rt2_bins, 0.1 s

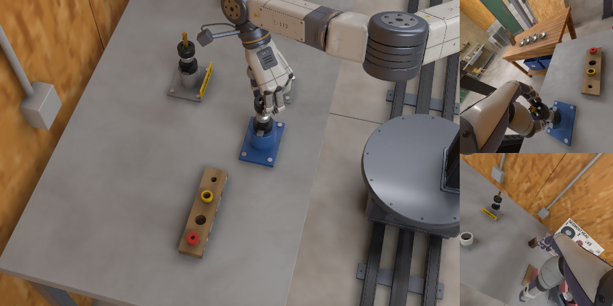R 450 37 297, 0 0 -100, 100 0 0, 96, tips 15 -12 123, 21 106 124, 4 106 125, -13 107 122, -28 104 102. L 513 437 167, 0 0 -100, 71 -71 0, 34, tips 15 -21 124, 24 -70 125, 6 -71 125, -10 -43 56, -22 -42 51. Camera 366 1176 1184, 15 -50 -85, -97 -26 -2

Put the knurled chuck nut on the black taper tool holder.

0 128 128 128 128 128 128 0 128 128 128 128 128 128 128 128 128 128 128 128 128 128 128 128 128 125 128 128 128 203 128 128 128 128 128 128 128 128 128 128 128 128 128 128 128
